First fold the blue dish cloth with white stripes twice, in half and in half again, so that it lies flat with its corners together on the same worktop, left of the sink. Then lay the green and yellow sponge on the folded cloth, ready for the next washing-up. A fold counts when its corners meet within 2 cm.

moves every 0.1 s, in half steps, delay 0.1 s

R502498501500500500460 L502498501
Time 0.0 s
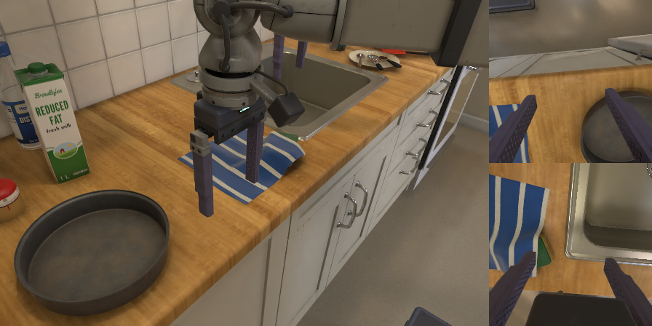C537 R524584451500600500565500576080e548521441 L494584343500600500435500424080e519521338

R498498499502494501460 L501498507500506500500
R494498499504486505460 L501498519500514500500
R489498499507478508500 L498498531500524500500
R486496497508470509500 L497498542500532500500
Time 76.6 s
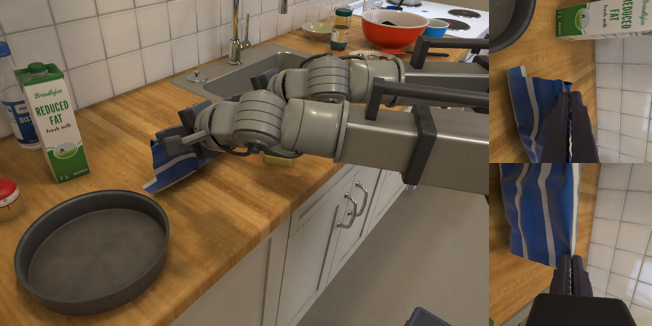C537 R491592417435551556461414533002e557559382 L463592385435552556460414533002e528559344

R527542476483500481500 L530540480483500481500
R529542477481500480500 L528542479481500480500
R526542478481500480500 L528544479480500479500
R526544478481500478500 L527544476481500478500
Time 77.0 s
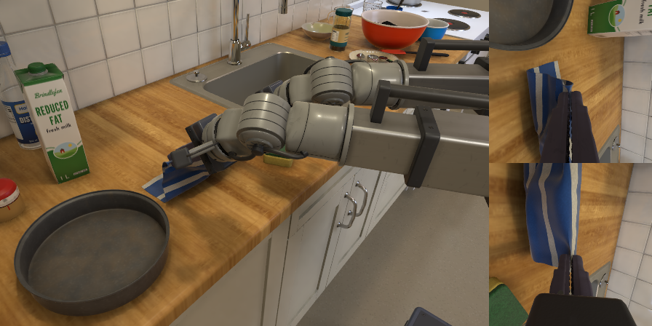C537 R496600413442565549451424543002e557559382 L469600381443566549450425542002e529559344

R525546480481500478500 L527544476481500478500
R527544481479500477500 L526542478479500477500
R527544481477500476500 L527542481477500476500
R524542482476500473500 L526540482478500474500
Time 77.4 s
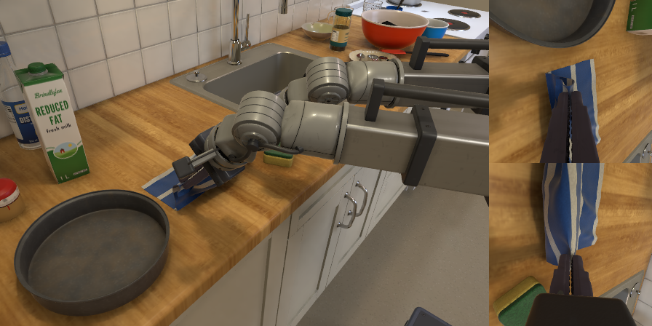C537 R501609408454579540440439552002e554559384 L474609376454580539439440552002e526559346

R523538483476500473500 L523538483478500474500
R521534484476500473500 L522534485476500473500
R517528487477500476500 L520528486478502474500
R513520489481500478500 L515520490481500478500
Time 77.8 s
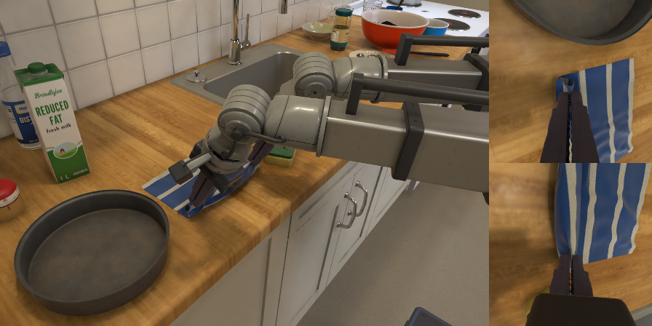C537 R505616405468590528432457559002e550559387 L478616373468591528431458559002e522559349

R511514492485500482500 L511514492485500482500
L506506497490500490500
hold
R503498499498500499500
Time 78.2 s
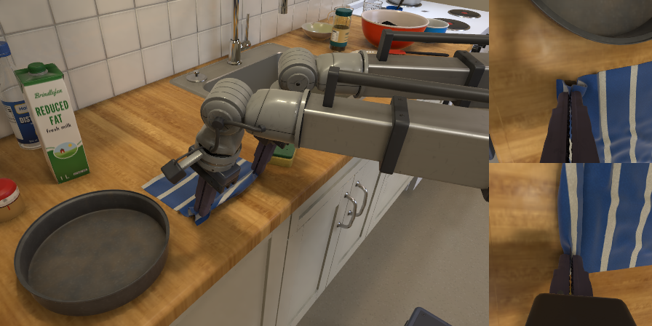C537 R506619403479596518427472563002e545559391 L480620371480596518427473562002e517559353

hold
R502498501 L502498501
R502498501500500500540
R502498501500500500540
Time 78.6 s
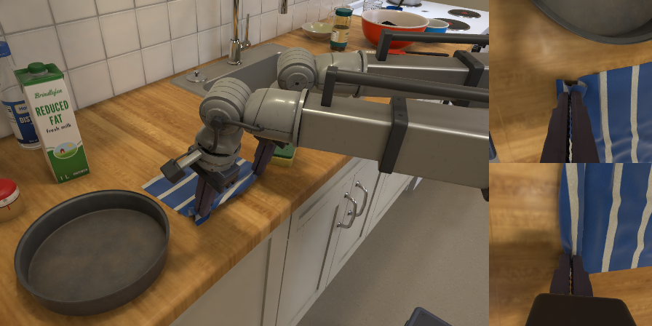C537 R507620403479596517427473563002e545559391 L480620371480596518427473563002e516559353

R502498501500500500540
R502498501500500500540
R502498501502500501532
hold
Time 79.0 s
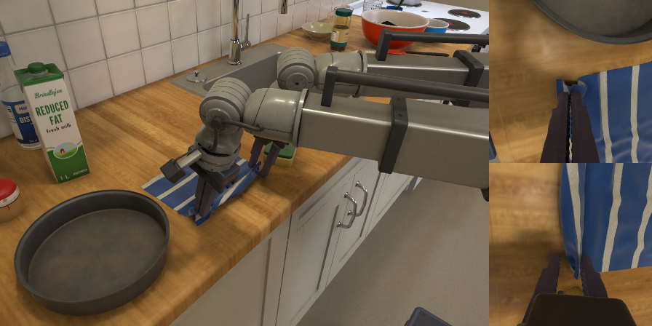C537 R507620403480596518427473563032e545559391 L480620371480596518427473563002e516559353

hold
hold
hold
hold
R502494501499502511500
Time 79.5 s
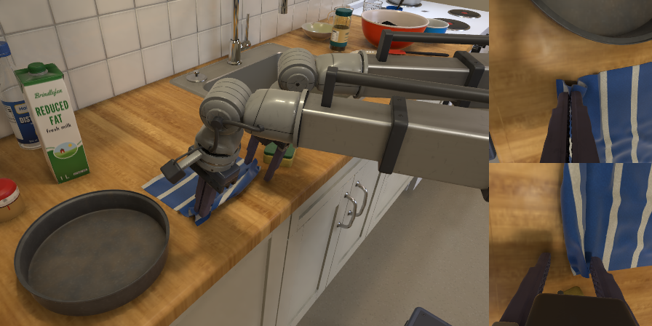C537 R507620403479596518427472563046e545559391 L480620371480596518427473563002e516559353

R501488503498504520500
R503480502495506529500
R502474501492506535500
R502470501487508539500
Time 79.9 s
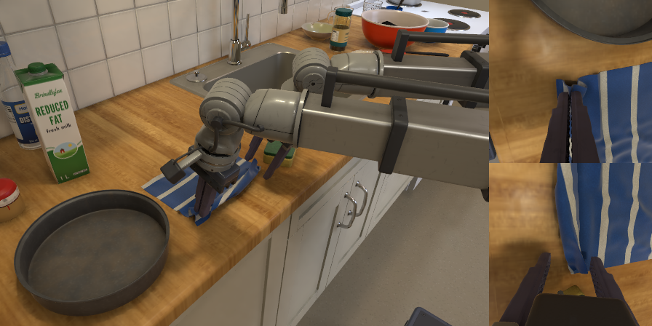C537 R507617403466593517434464565046e551559391 L480620371480596518427473563002e516559353

R499466502484510537500
R496464503480510535500
R493464501477510533500
R488466500474514529500
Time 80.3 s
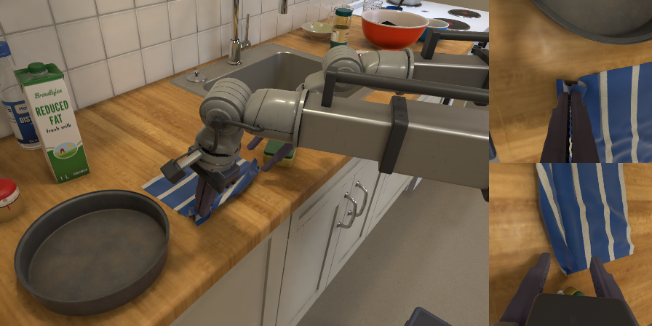C537 R506611404445583509448457574046e564559395 L480620371480596518427473563002e516559353

R482470499474518522494
R464482498474522513500
R448494498475526504487
R436502499478528499500
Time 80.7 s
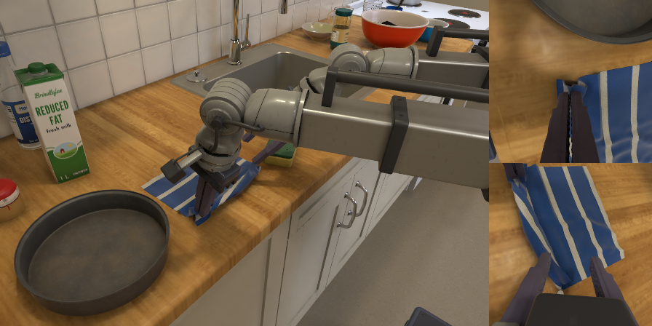C537 R501607403435576503465466587041e568559398 L480620371480596518427473563002e516559353

R435506498480526495493
R436508496482524495500
R437510494483522493500
R438514492485520489500
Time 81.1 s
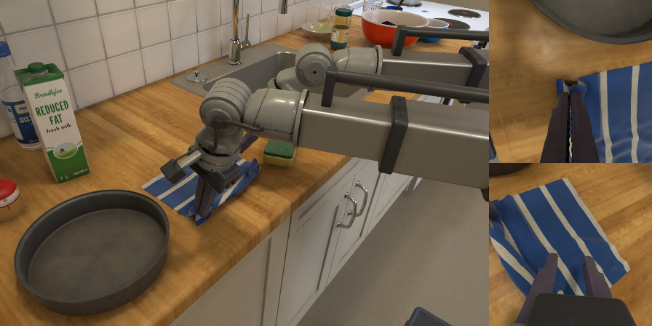C537 R487609402438579504480480596029e553559398 L480620371480596518427473563002e516559353

R439516493486520485497
R439520493487518481500
R442524493488516477500
R446526490488516473500
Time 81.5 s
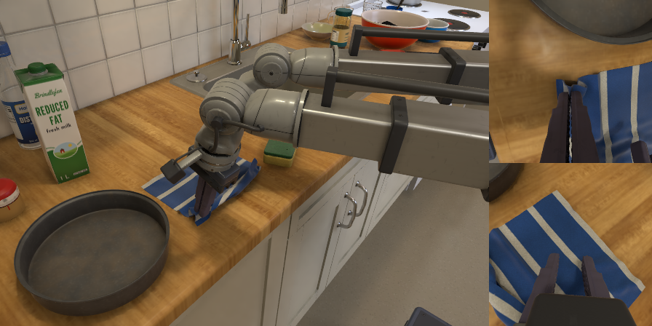C537 R473614400450586504493492599026e530559396 L480620371480596518427473563002e516559353

R450528490487518470500
R458526493489516466500
R470524497492514466500
R481516496494512467500
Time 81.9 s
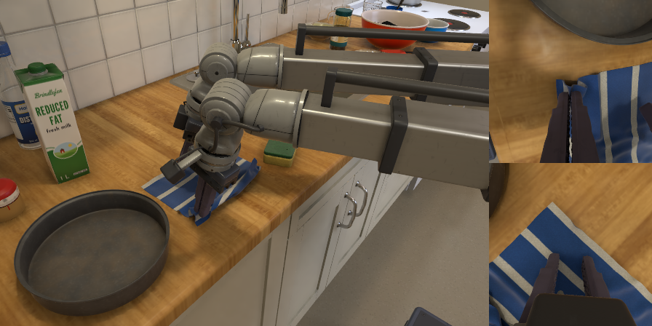C537 R465619399468595502502499600026e513559396 L480620371480596518427473563002e516559353

R489510499496508475500
R497504498497504485500
hold
hold
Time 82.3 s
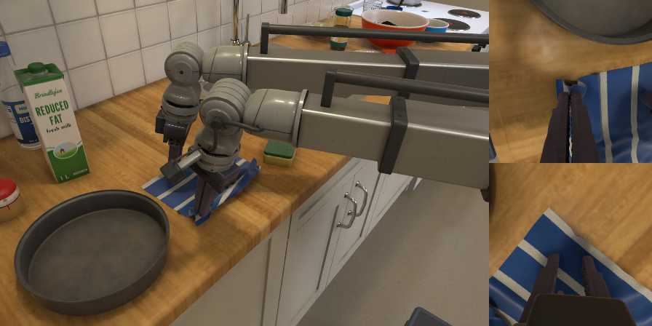C537 R462621398483599501507501600026e498559396 L480620371480596518427473563002e516559353

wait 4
R502496501
hold
hold
hold
R502498501 L502498501
R502500501 L502500501
R502504501 L502504501
R502506501 L502506501
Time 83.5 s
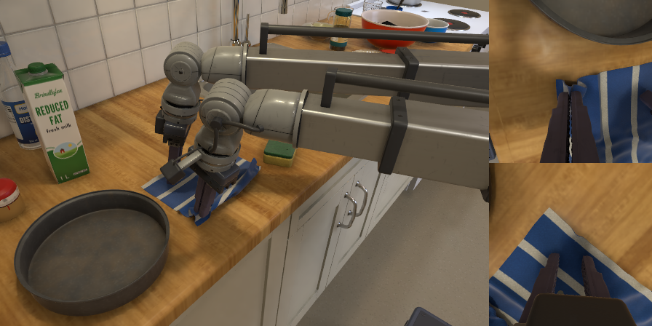C537 R462622398483599501507501600026e498560396 L480620371480596518427473563002e516560353

R502506501 L502506501
R502506501 L503506499
R502498501e500500500 L502498501e500500500
L499496502
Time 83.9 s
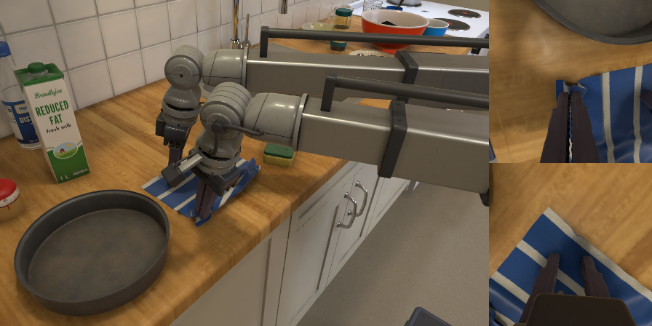C537 R463623398482598501507500600026e498561396 L480621371480596518427473563002e516561353

hold
hold
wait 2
L503498499
L507498495
